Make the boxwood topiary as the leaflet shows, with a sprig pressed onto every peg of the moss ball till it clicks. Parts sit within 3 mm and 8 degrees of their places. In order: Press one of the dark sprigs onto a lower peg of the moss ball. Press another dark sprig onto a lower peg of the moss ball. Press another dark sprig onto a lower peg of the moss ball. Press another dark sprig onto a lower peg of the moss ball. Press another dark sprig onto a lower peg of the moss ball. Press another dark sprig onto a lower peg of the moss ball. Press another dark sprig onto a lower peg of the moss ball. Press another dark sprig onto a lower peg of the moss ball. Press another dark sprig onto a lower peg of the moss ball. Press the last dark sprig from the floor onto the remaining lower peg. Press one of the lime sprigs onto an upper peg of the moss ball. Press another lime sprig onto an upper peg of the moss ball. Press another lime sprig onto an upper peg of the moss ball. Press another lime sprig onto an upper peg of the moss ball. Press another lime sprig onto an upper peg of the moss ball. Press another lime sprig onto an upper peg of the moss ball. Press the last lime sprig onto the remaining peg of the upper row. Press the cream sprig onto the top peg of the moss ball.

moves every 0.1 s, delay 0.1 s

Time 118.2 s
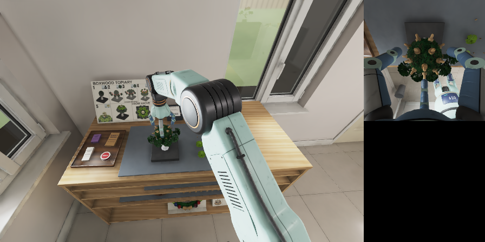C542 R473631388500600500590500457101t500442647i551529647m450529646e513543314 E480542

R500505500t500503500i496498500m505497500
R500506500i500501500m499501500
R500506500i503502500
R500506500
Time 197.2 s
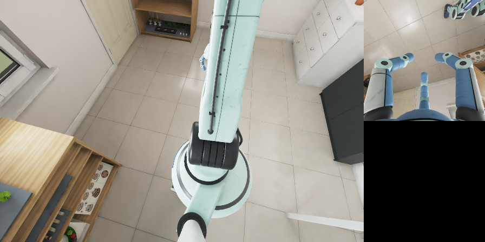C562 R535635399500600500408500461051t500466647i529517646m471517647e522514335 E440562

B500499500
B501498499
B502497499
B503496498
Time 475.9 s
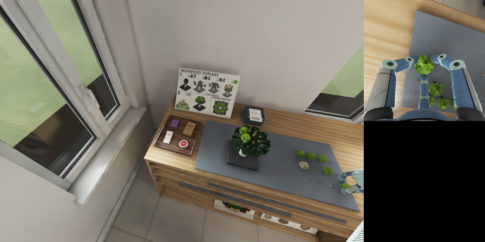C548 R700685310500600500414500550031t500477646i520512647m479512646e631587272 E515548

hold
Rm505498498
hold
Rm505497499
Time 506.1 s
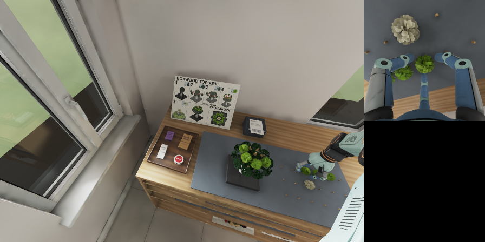C548 R663684331500600500465500594049t500467646i528517647m472516647e614566286 E515548

hold
Rt500504500i496497500m504498500
hold
Rt500504500i496497500m504498500
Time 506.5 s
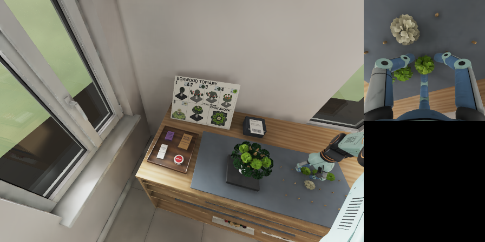C548 R663685331500600500465500594044t500470646i526515647m474515647e614566286 E515548

Rt500504500i495498500m504498500
Rt500504500i495498500m504498500
Rt500504500i495498500m504498500
Rt500504500i496497500m504497500
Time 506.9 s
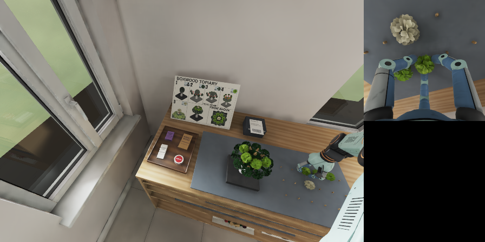C548 R663685332500600500465500594034t500475646i521512647m478513647e614566286 E515548

Rt500504501i500499500m500500499
Rt500499500i498499499m502499499
Rt500503498i494496497m506497497
Rt500506497i490494495m510494496
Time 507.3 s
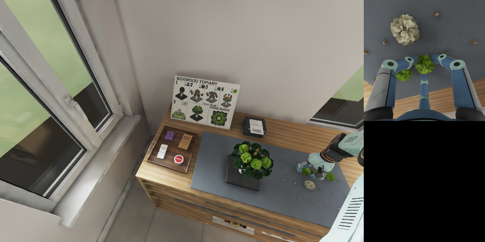C548 R663684331500600500465500594033t500476646i520512647m478513646e614566286 E515548

Ri491495496
Rm509495497
hold
R500498500m509496497
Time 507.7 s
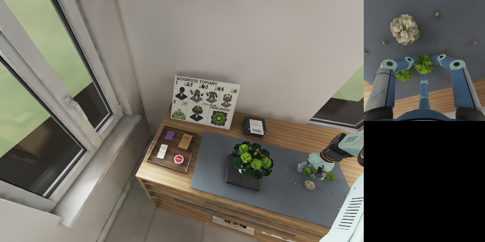C548 R663685332500600500465500594031t500477646i520511646m479512646e614566286 E515548

R500496499
R500492499
R500488500
R500485500
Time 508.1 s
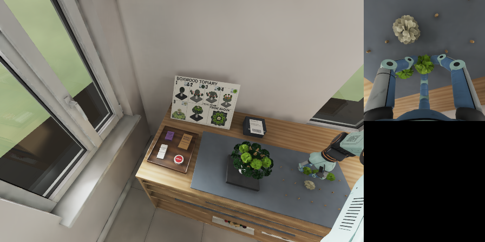C548 R663681331500600500465500594031t500477646i520511646m479512646e613563286 E515548

R499484500
R498478500499500501500
R495471500499500502500
R490463500500500504500
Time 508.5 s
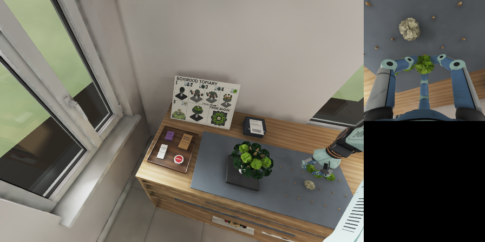C548 R661672331499600500465500594031t500477646i520511646m479512646e611557284 E515548

R483458499500500506500
R478459499500500508500
R475462500500500510500
R471464500500499511500
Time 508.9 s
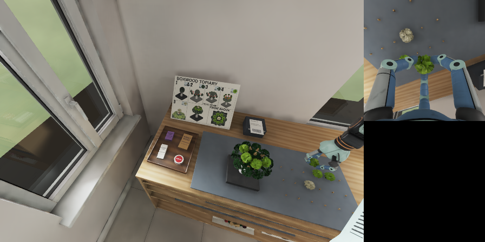C548 R652654331488599500466496594031t500477646i520511646m479512646e606546280 E515548

R467465500501499512500
R465468499501498514500
R464471498501498515500
R462475499502498515500
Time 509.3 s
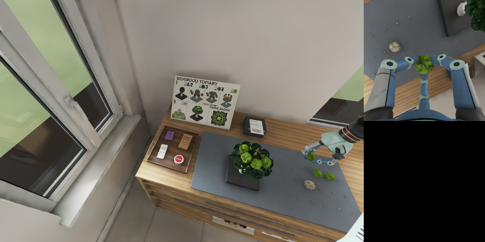C548 R637640331470595501465488593031t500477646i520511646m479512646e601538277 E515548

R459477499502497516500
R457481500502497517500
R456485500503497517500
R456490500503497518500
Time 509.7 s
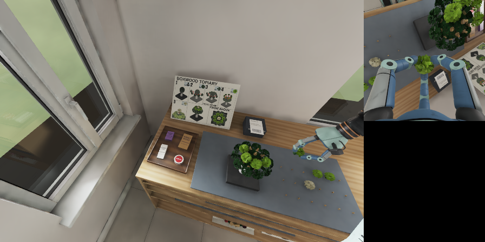C548 R618631330449586503465476591031t500477646i520511646m479512646e597533275 E515548

R456495500502497517500
R460503500502497515500
R468508500502498511500
R478511501501499507500
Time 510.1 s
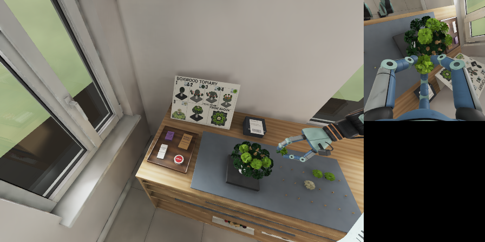C548 R601631330433574503467467588031t500477646i520511646m479512646e596533277 E515548

R486511500
R493507500
hold
Rt500506498i492496498
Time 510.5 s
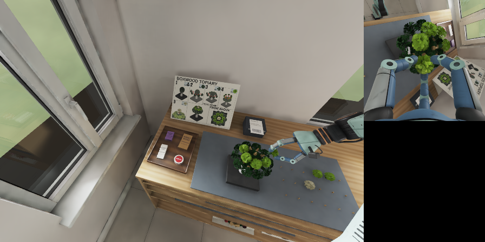C548 R597634331431572503468466588031t500477646i520511646m479512646e595534278 E515548

hold
hold
R500502500t500508497i490495496m511494496
R498504500i489494495
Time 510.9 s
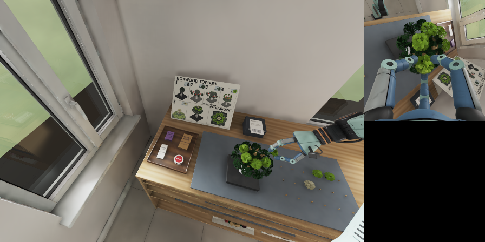C548 R597634331431572503468466588031t500477646i520511647m479512646e595534278 E515548

R497505500
R497504500
R497503500
R497502500
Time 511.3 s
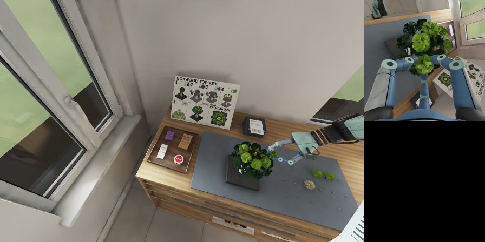C548 R596636331431572503468466588030t500477646i519511647m479512647e595535279 E515548

R498502500
R498502500
hold
R499501500
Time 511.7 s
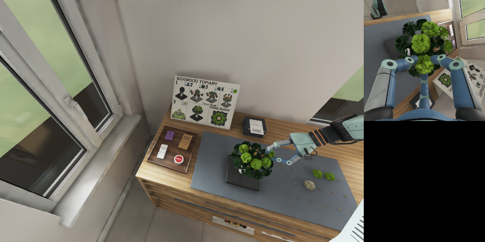C548 R595637331431572503468466588030t500477646i519511647m479512647e595535279 E515548

R499501500
R499501500
R499501500
R499502500
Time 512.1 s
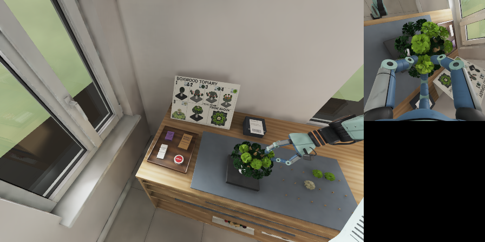C548 R594637331431572503468466588030t500477646i519511647m479512647e595535279 E515548

R499502500
R499501500
R498501500
R498502500
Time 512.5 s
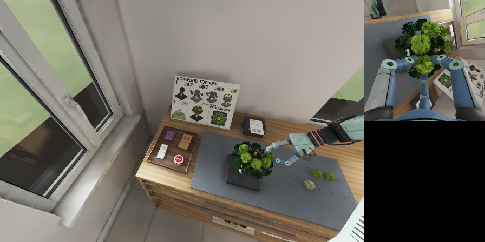C548 R594638331431572503468465588030t500477646i519511647m479512647e595535279 E515548

hold
R499501500
R499501500
R498501500
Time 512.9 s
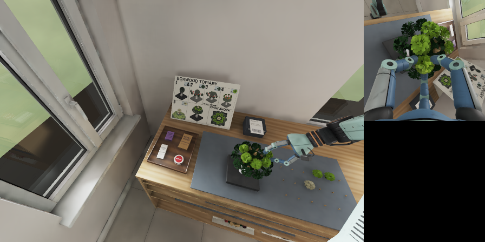C548 R593638331431572503468465588030t500477646i519511647m479512647e595535280 E515548

hold
R499501499
R498502499
R498502500
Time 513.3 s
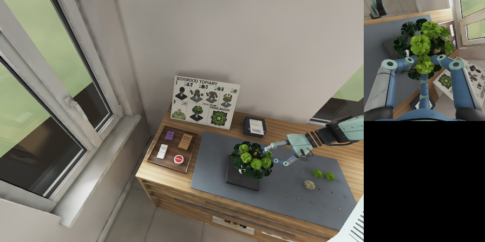C548 R593639331431572503468465588030t500477646i519512647m479512647e594535280 E515548

R498502500
R498502500
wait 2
R497502499
hold
R500500500
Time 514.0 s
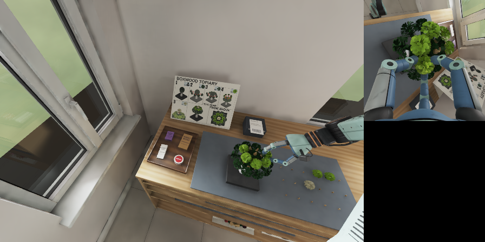C548 R592639331431572503468465588030t500478646i519512646m479512647e594535280 E515548

hold
Rm513494495
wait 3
Rt500505498i493496497m509496497
Rt500501499i498499499m503499499
Rt500499500i501501500m499501500
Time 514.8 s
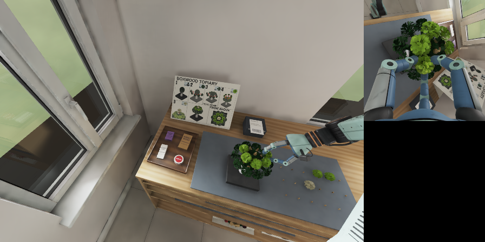C548 R593639331431572503468466588031t500478646i519512647m479513647e594535280 E515548

Rt500498500i502501500m498501500
Ri501500500m499500500
Rt500497500i502501500m498501500
R501499501t500497500i503501500m497502500
R504496500
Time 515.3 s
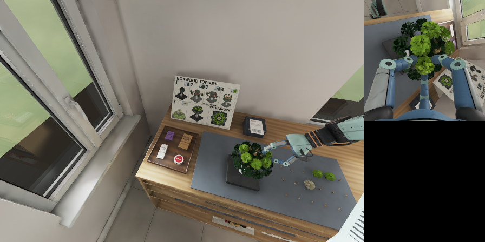C548 R593639331431572503468466588037t500474646i521513647m476514647e594535280 E515548

R508493500t500498501i503502500m499501500
R511489500t500498501
R514487499i502501500
R515489499501500499500t500499500i501500500m500499499
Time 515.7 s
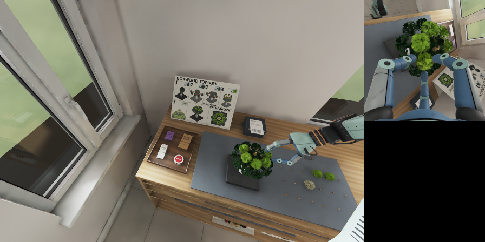C548 R596635331431572503468466588042t500472647i525515647m474515647e595535278 E515548

R515492499501499498500
R509496499
hold
hold
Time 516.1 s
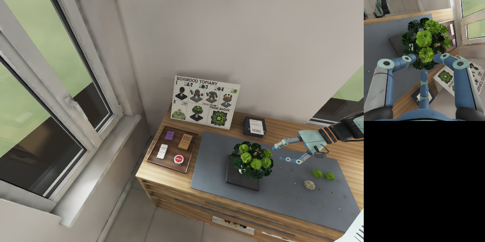C548 R601632330432573503467465588043t500471646i525515647m474515646e596534277 E515548

R503500500501500500500
R517498498503498497500
R532497496504496494500
R542499496505494491500
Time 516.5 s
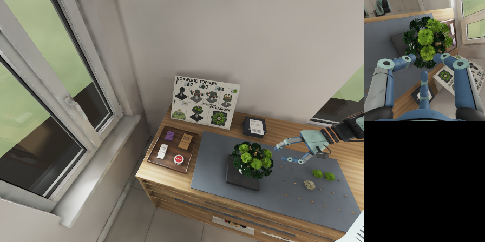C548 R606632330434575504464464586043t500471646i525515647m474515646e599535276 E515548

R545502497506494489500
R547504497506493488500
R547506497505492487500
R547508497504492487500
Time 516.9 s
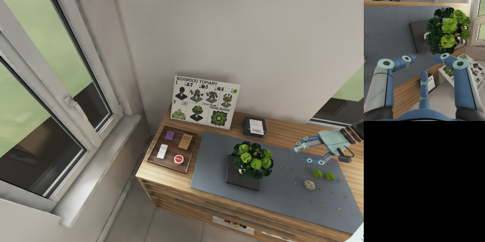C548 R626633328446584505450464579043t500471646i525515647m474514646e604538275 E515548

R546509497504492488500
R547511497503491488500
R546514497503491487500t500499500i501500500m500501500
R545516497503491487500
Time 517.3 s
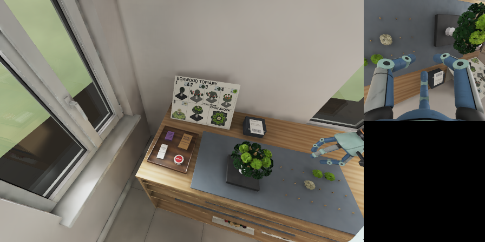C548 R647638327461592503434470569043t500471646i525515647m474515646e610545275 E515548

R544518497502491487500t500498500m499501500
R543520497501491488500t500499500
R543522497501491488500t500499500i502501500
R542526497501491488500t500499500m499500500
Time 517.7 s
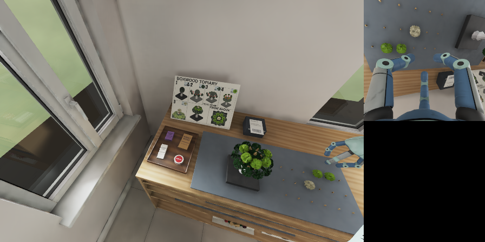C548 R667645325477597502421481559045t500469646i526515647m473516646e617554276 E515548

R539529498501491488500t500498500m498501500
R535532499500491489500
R532535499500492490500i501501500
R525538499500494492500
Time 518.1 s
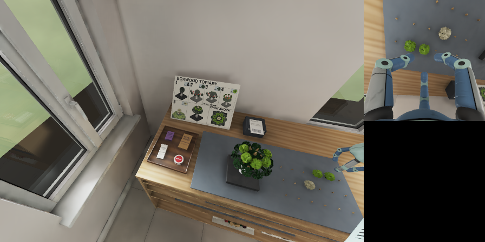C548 R683658324493600500412493547049t500467646i528516647m472516646e622567277 E515548

R517537499500496494500
R509530499
R504522500501499498500
R501512500
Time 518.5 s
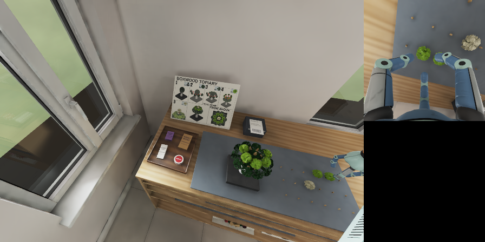C548 R690672324499600500410499543050t500467646i529517647m471516646e625577278 E515548

hold
hold
R500506501
R500513502499500500500
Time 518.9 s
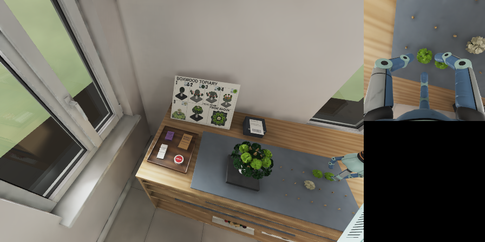C548 R690674324500600501409500542050t500467646i529517647m471516646e625577278 E515548

R500517501
R500516500
R500514500
R500512500
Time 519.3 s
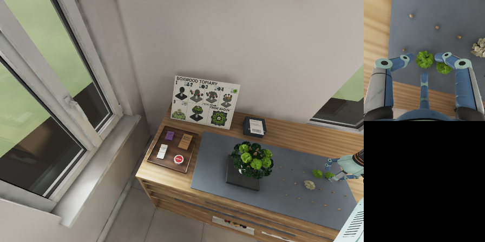C548 R690681324500600500409500542050t500467646i529517647m471516646e626583279 E515548

R500509500
R500506500
R500503500
hold
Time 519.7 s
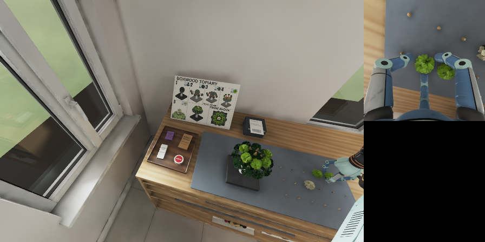C548 R690685324500600500409500542050t500467646i529517647m471516646e626585279 E515548

Rt500505500i495497500m504498500
hold
Rt500505500i495497500m504498500
Rt500505500i495497500m504498500
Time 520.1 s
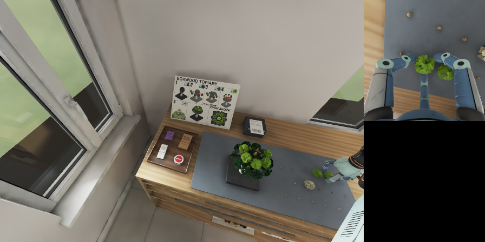C548 R690685324500600500409500542042t500471646i525514647m474515646e626585279 E515548

Rt500505500i495497500m504498500
Rt500505500i495497500m504498500
Rt500505500i495497500m504498500
Rt500501499i497498498m502499499
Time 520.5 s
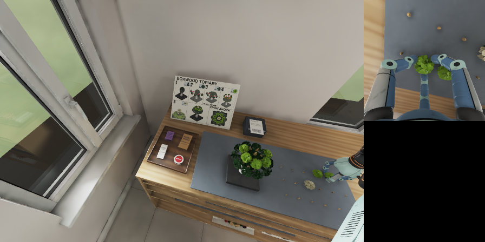C548 R690685324500600500409500542033t500477647i520512647m478513647e626585279 E515548

Rt500504498i493496496m506496497
Rt500506497i491494495m508495496
hold
Ri492496497
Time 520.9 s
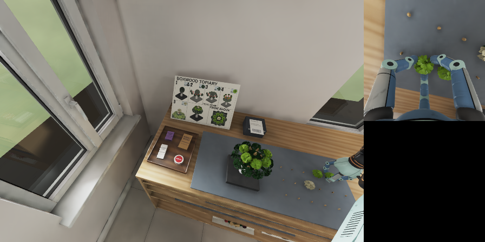C548 R690685324500600500409500542031t500477646i519511646m479512646e626585279 E515548

hold
hold
R500498500
R500495500
R500492500
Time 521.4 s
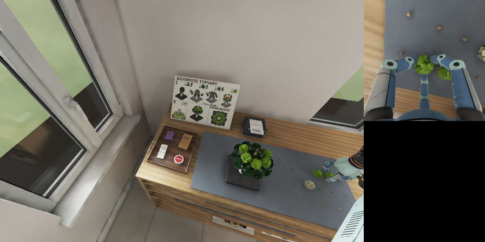C548 R690684324500600500409500542031t500477646i519511646m479512646e626584279 E515548

R500489500
R500487500
R499484500
R497477500
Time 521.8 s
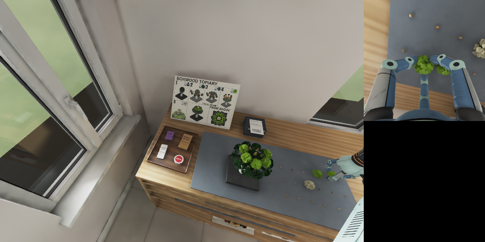C548 R690679324500600500409500542031t500477646i519511646m479512646e625580279 E515548

R494471501499500502500
R488465503498500504500
R481462505497500505500
R473462507497500507500
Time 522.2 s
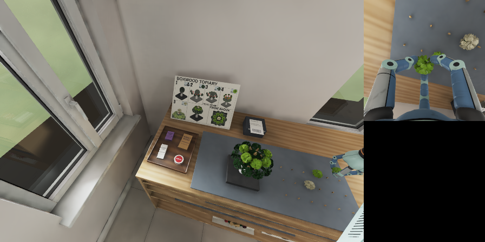C548 R686666325497600498409498542031t500477646i519511646m479512646e622570279 E515548

R469466509496500508500
R466468510496500508500
R463472510495499509500
R461476510495499509500
